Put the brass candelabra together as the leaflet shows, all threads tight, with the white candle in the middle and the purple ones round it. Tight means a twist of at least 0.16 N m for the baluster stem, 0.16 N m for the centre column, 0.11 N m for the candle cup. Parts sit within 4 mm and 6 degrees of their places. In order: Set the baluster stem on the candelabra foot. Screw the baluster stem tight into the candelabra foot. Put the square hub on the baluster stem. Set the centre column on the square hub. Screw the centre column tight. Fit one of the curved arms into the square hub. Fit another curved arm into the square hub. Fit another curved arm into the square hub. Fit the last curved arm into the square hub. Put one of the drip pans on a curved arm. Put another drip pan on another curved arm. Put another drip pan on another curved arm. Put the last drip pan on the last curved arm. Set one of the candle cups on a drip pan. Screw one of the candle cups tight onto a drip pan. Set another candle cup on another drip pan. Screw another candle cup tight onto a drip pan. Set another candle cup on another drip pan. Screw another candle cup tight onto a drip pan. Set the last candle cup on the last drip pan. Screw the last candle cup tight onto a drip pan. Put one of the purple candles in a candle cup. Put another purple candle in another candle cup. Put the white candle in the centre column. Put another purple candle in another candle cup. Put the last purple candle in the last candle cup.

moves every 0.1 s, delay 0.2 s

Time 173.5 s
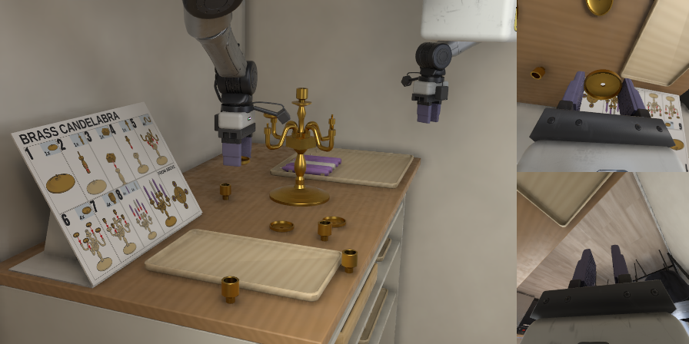C515 R617569652500600500579500561028e687488677 L487574558500600500464500407054e477483488

L522466550500526499500
L521466550500524499500
L522469548500520500500
L519484542500512500500
L514501533
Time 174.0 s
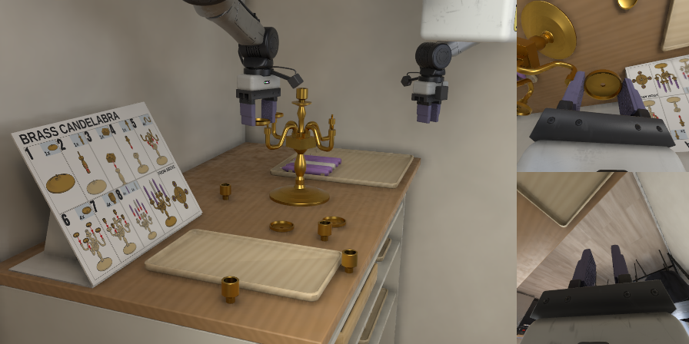C515 R617569652500600500579500561028e687488677 L498557585500600500426500432054e473478512

L508512518
L503513506501500500500
L500509500
hold
hold
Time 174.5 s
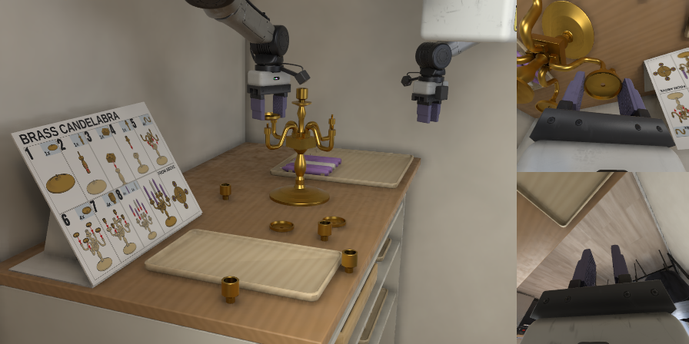C515 R617569652500600500579500561028e687488677 L504558596500600500422500438054e474479527

hold
hold
L498502500
L497505501
L498506501
L500504501
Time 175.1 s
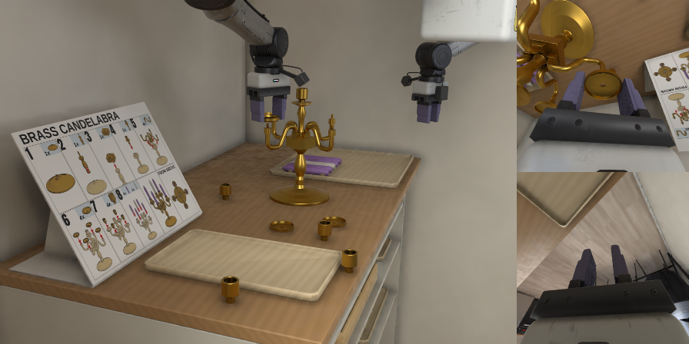C515 R617569652500600500579500561028e687488677 L503559596500600500422500438054e474480527

L500504500
L500504500
hold
hold
hold
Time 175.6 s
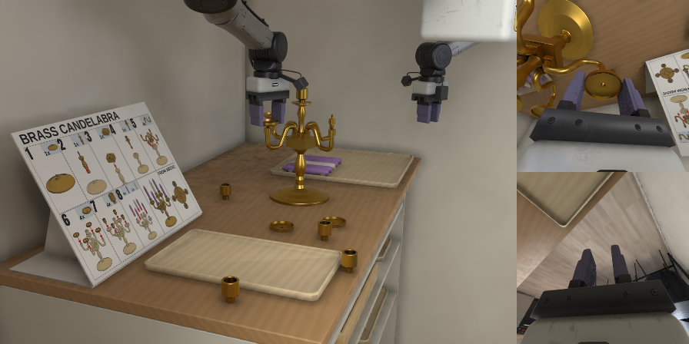C515 R617569652500600500579500561028e687488677 L503561596500600500422500438054e475481527

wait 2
L500502500
L500505500
L500506500
L500504500e500498502
L500502500
hold
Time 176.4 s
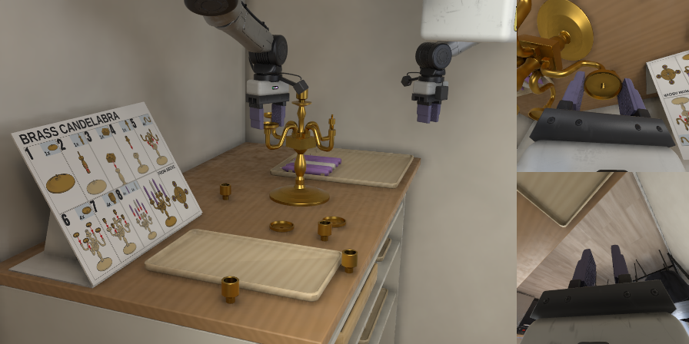C515 R617569652500600500579500561028e687488677 L503563596500600500422500438054e475482528

hold
hold
L500501500500500500514
L500501500500500500509
hold
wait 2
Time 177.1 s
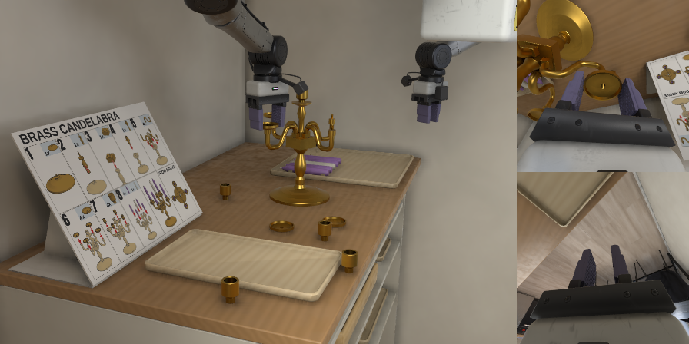C515 R617569652500600500579500561028e687488677 L503564596500600500422500438061e475481528

hold
hold
hold
L505490495500500500504
L512483489
L523493478
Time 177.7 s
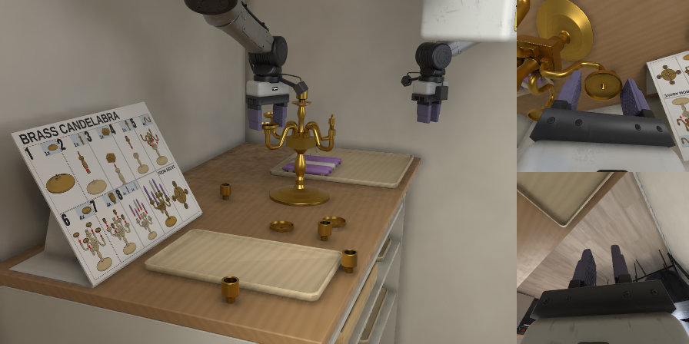C515 R617569652500600500579500561028e687488677 L503563596500600500422500438063e475482528

L534511468
L541522462
L542525462
L541526463
L540528464
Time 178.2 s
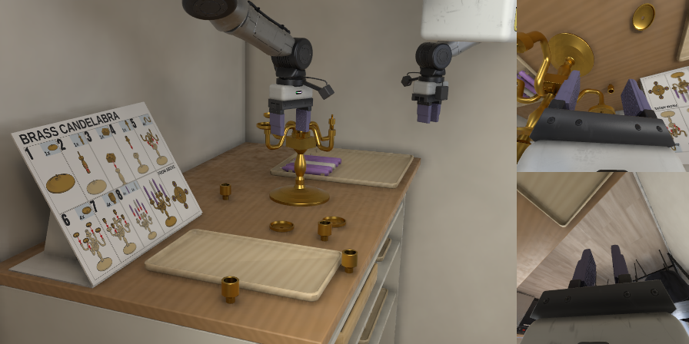C515 R617569652500600500579500561028e687488677 L518565582500600500422500438067e474484522

L537532466
L533538470
L526546476e512534502
L519551483
L510549490
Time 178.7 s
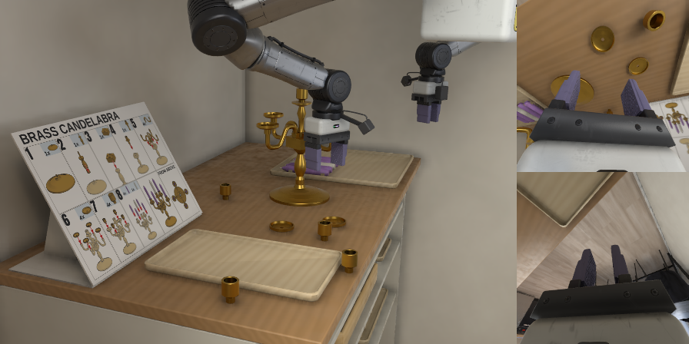C515 R617569652500600500579500561028e687488677 L537583565500600500422500438067e478499520

L505542495
L501529499
L500517500
L500507500
hold
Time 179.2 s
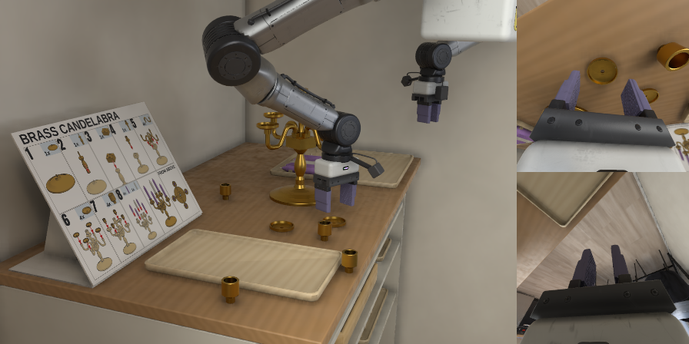C515 R617569652500600500579500561028e687488677 L541604561500600500422500438067e484513522

hold
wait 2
L499510502
L498520503
L499521502
L500515500
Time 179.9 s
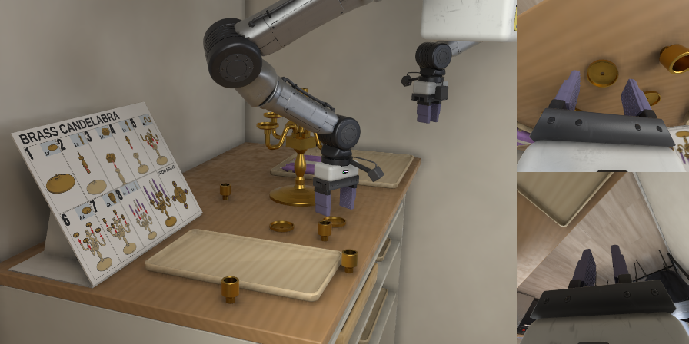C515 R617569652500600500579500561028e687488677 L541606561500600500422500438067e485515522

L500508499
hold
L500500500
L500500500500500500460
L500500500500500500460
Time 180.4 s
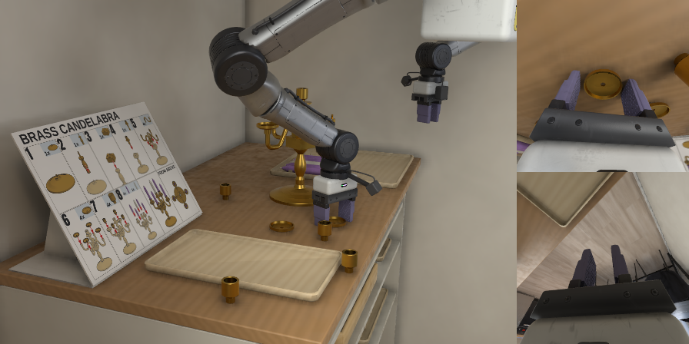C515 R617569652500600500579500561028e687488677 L541613562500600500422500438067e487518523

L500500500500500500460
hold
L500500500500500500460
L500500500500500500460
L500500500500500500490
L500500500500500500490
L500500500500500500490
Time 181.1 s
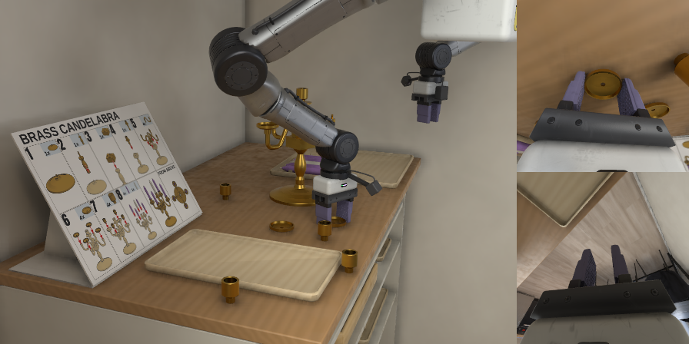C515 R617569652500600500579500561028e687488677 L541613562500600500422500438053e487518523

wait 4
L498485501500498500500
L494468503500494500500
L486456509500482500500
L480453514500470500500
L479451518500462500500
L481451521500459500500
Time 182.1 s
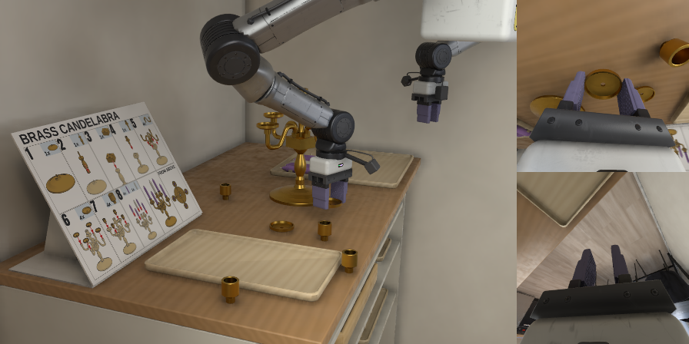C515 R617569652500600500579500561028e687488677 L537599564500600500434500425053e484513520

L485450524500458500500e492482498
L490450525500457500500e494484504
L496451526500458500500e496488510
L503453527500458499500e499492517
L513456529500459499500e501497527
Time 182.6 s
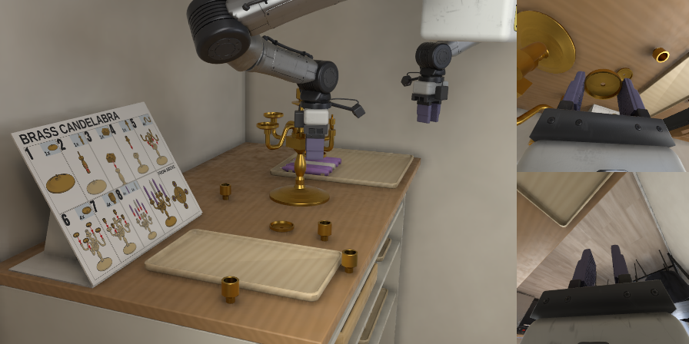C515 R617569652500600500579500561028e687488677 L529573575500600500502500400053e479503516

L521461529500463500500e504500535
L527476525499475500500
L528493520500487500500
L518506511500495500500
L507511503
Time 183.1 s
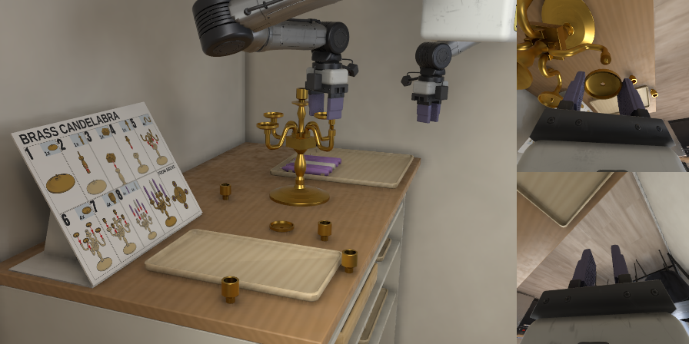C515 R617569652500600500579500561028e687488677 L538555589500600500558500419053e480501530

L500509500
hold
hold
hold
hold
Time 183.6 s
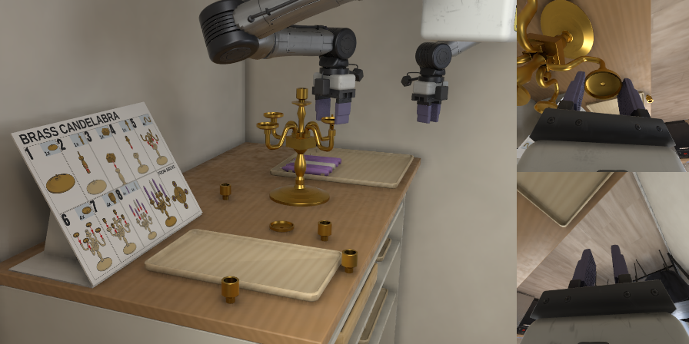C515 R617569652500600500579500561028e687488677 L542559591500600500560500420053e483505535

L500501500
L501503501
L501505501
L500505501
L500504500
L500503500
L500502500
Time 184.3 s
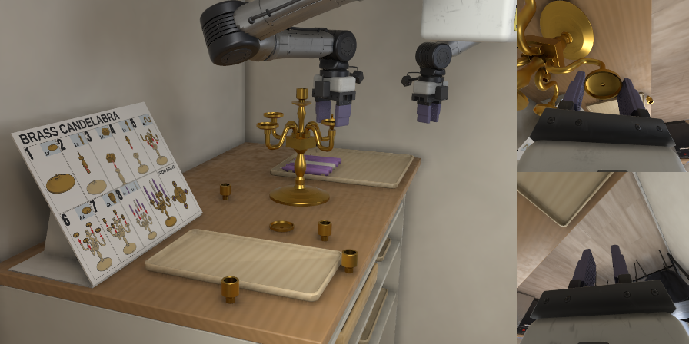C515 R617569652500600500579500561028e687488677 L542560591500600500560500420053e483506535

L500501500
hold
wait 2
L500502500
L500504500
L500505500
